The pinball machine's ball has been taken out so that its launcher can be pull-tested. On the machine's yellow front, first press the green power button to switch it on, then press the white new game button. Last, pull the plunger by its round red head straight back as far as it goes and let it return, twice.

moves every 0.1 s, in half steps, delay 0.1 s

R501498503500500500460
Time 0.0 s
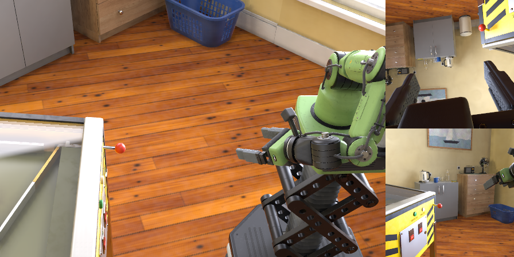C540 R546718497439547564431509428094e614650486

R493502503491502506460
R480510502481506516460
R462518500465510528500
R446528500449514537460
R437534499436518543460
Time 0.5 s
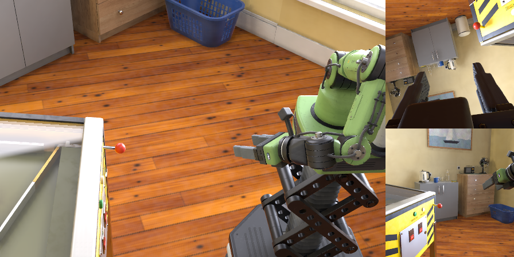C540 R538722496435550557428481434052e608650487

R432538501429522544460
R430538500423524542463
R428540499421524541500
R428540499419524537500
R429540497416526534500
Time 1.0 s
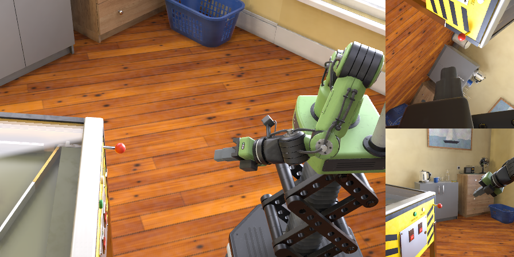C540 R520733496425555537436425482000e594651490

R429540497415526528500
R429542497414526525500
R431542498414526523500
R431542498414528518500
R431540498413528513500
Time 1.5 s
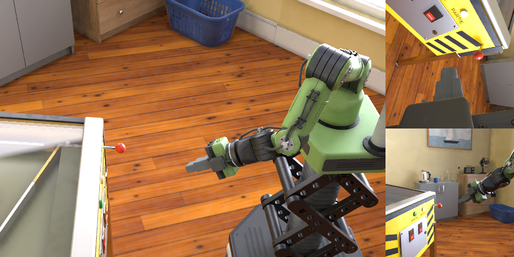C540 R502744495419557515458427554000e578657495

R431540498413526508500
R434540497411526504500
R432540496410526502500
R437540497415526497500
R442536500424522494500
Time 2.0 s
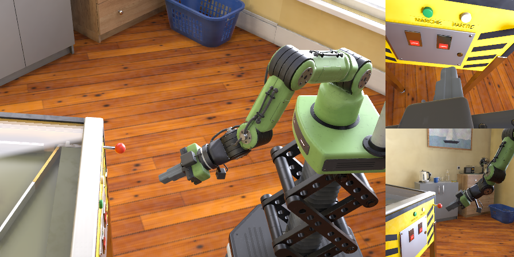C540 R484755494418556491481487597000e560665506

R453528500436518494500
R465520500452514494500
R480512497470508496500
R492502498485502498500
R500498500
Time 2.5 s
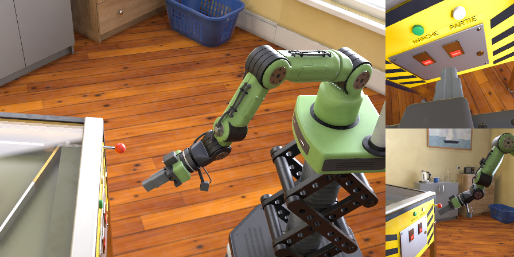C540 R476761493419554480492524597000e551671515

hold
hold
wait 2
R504496505
hold
hold
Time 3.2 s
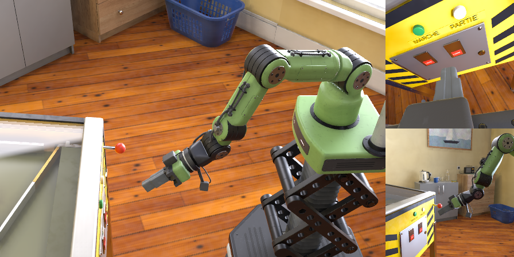C540 R476760493419554479491524597000e551670516

hold
R480502476501498498500
R457504451500498496500
R438506437501498494500
R431506437500498493500
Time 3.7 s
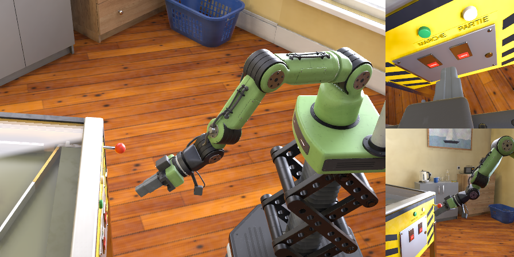C540 R469762485420556479491524597000e550676514

R430506446500498493500
R435502461500498493500
R448500478501498494500
R461496491500498496500
R477496495499498497500
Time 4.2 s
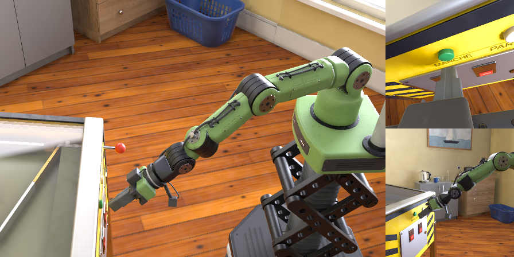C540 R453763476424561478491524597000e548693514

R484496500
R490496501
R492496502
R493496503
hold
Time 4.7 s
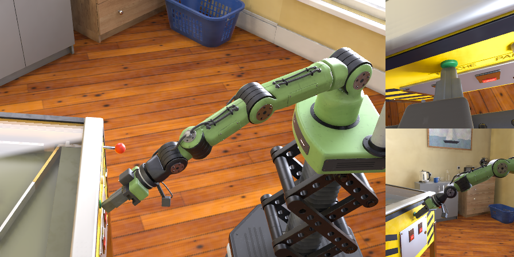C540 R451763475425562478491524597000e548699514

hold
R513496510502500497500
R530496523505500491500
R537494555510498487500
R529494583511496486500
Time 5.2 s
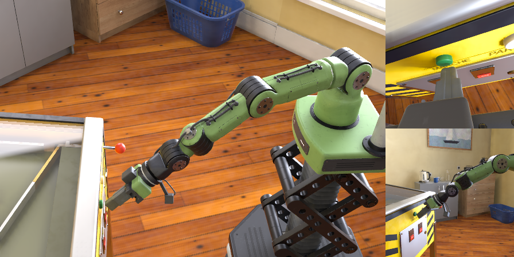C540 R455763480428567480491521597000e547689516

R505494599513496482500
R485496594511498481500
R472496565509498485500
R473496533506498490500
R479496511
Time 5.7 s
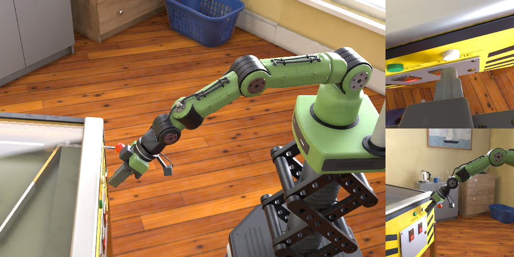C540 R451763498438577484491513599000e543687526

R486496503
R491496504
R491496504
R493496503
hold
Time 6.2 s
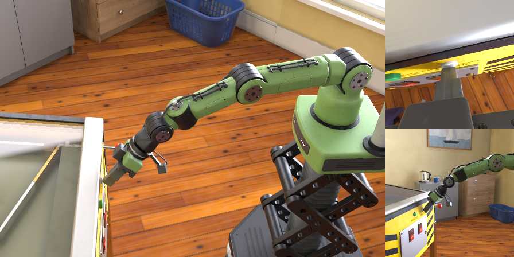C540 R449763498439578484491513599000e542692526

hold
R517482518503500499540
R539466536505500499540
R540450564508500498540
R528448585508500495540
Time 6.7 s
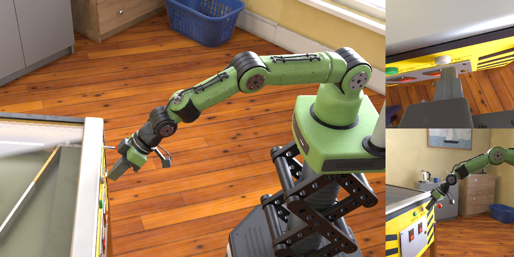C540 R454758504440579487491510599012e543677528

R511456601509500494540
R502470609510500492532
R496488610510500492500
R493504604509500494500
R486524573508500495500
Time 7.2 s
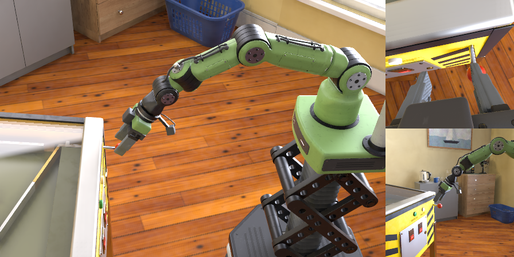C540 R454752530444583493491502600058e543670540

R480540537505500496500
R476548509
R478544501
R482534499
R488522500
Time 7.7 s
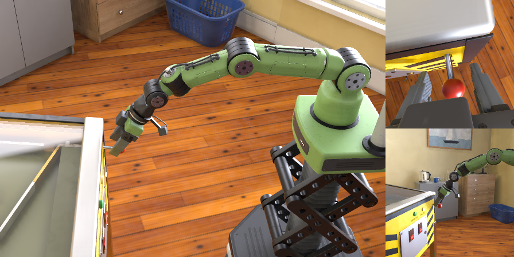C540 R449763535446584495491500600058e539685543

R495510501
hold
R502498501
hold
R502498501500500500464
R502496501
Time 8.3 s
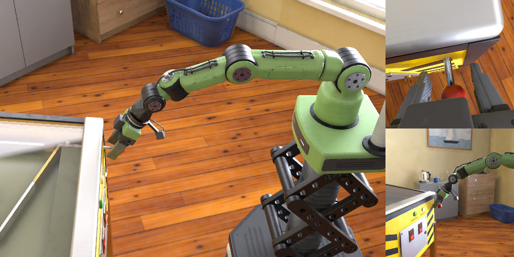C540 R448765535446584495491500600058e538688543

hold
hold
hold
hold
hold
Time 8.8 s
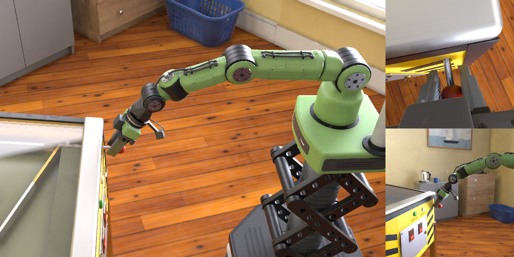C540 R447765535446584495491500600030e538688543

hold
R507498500
R522500502
R542502504
R558504505
R567506506
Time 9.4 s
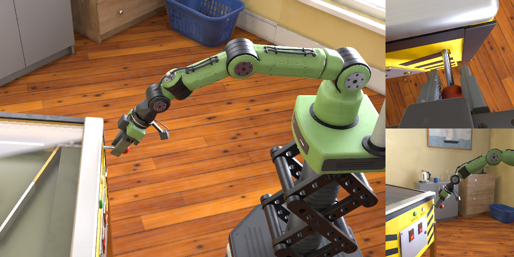C540 R453765535445583495491500600030e540679542

R564506506
R558504505
R549504504
R543504503
hold
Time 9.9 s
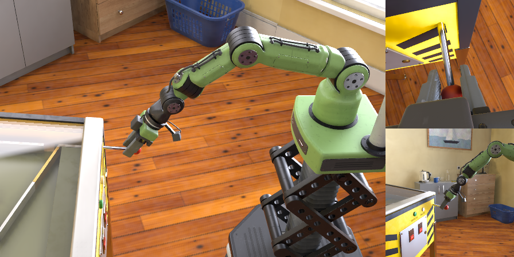C540 R460766536443582495491500600030e542672541

R533502504
hold
hold
R533502504501500491528
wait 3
R513492501501500498500
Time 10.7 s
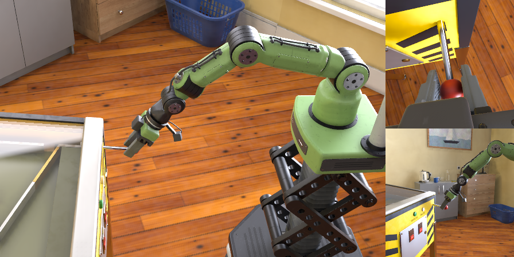C540 R464767536445584495491500600047e542671541

hold
R492504502
R468496499
R444490496
R435488496
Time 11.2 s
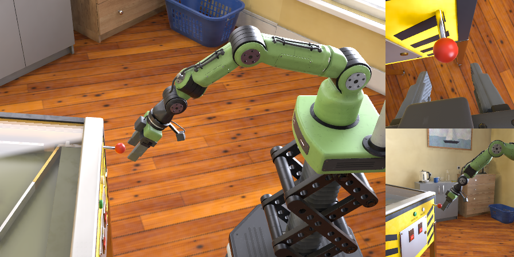C540 R460766536446584495491500600058e541676542

R441490497
R457492497
R473494498
hold
hold
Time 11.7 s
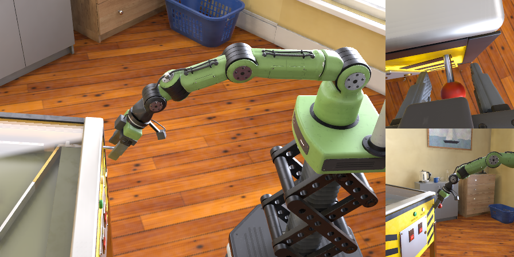C540 R448765535446584495491500600058e538688543

R502496501
hold
hold
R502498501500500500464
hold
R503496502
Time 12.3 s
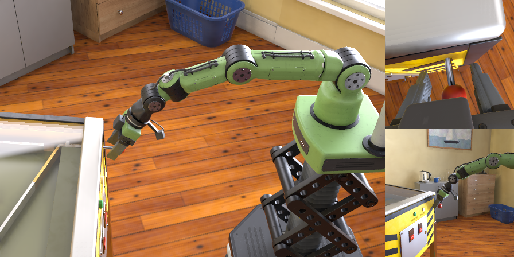C540 R447765535446584495491500600053e538688543

R503496502
hold
hold
R505498499
R522500502
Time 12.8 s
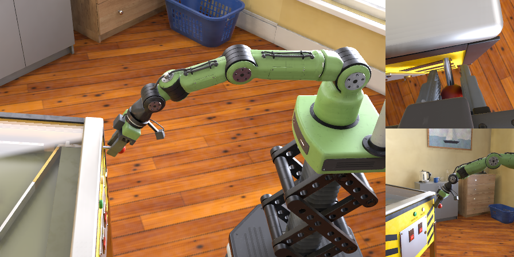C540 R448765535446584496492500600031e538688543

R543502503
R558504505
R565504504
R564504506
R560504506
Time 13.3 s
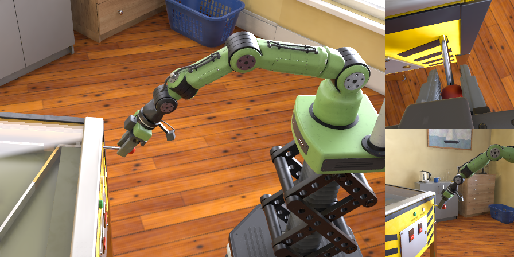C540 R457766536444583495491500600031e541675542

R549504504
R543504503
R536502503
hold
hold
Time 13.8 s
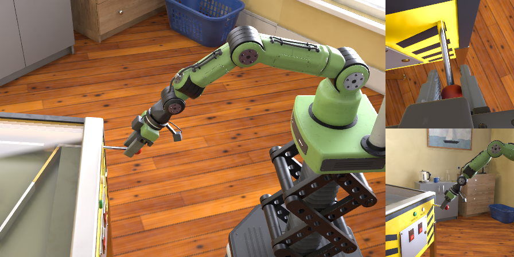C540 R460766536443582495491500600031e542672541

R531502503500500493540
R531502503500500493540
R531502503501500491540
R531502503501500491540
R531502503500500493540
R503496502501500498540
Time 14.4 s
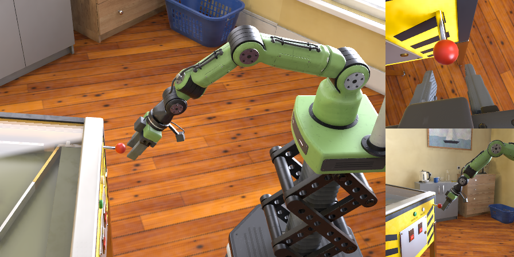C540 R464766536445583495491500600057e542671541

R496502502501500498530
hold
R501498503
hold
R518492504499500497500
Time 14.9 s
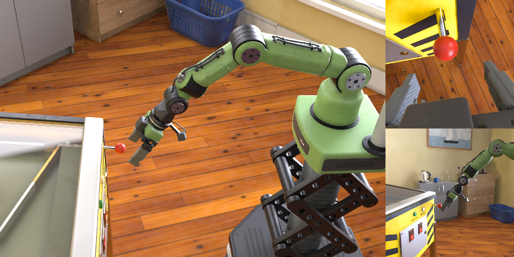C540 R464767536446584495491500600094e542671541

R545482506501500491500e514464492
R566464507502500485500
R573450507501500482500
R566442507501500479500
R554442507501500479500
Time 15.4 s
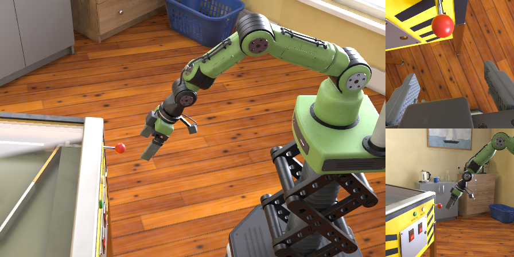C540 R476759537454589496491500600094e548657540

R536454506502500485500
R518476504
hold
R502498501
hold
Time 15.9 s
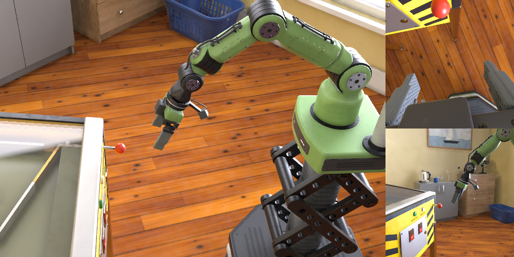C540 R482752538462592497491500600094e551652541

hold
hold
hold
hold
hold
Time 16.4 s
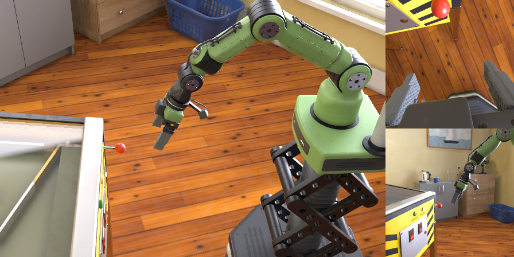C540 R482752538462593497491500600094e551652541

hold
hold
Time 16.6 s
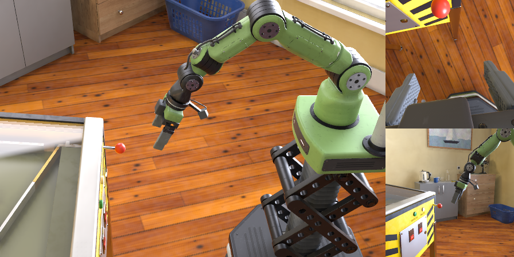C540 R482752538462592497491500600094e551652541

hold
hold
hold
hold
hold
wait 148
done
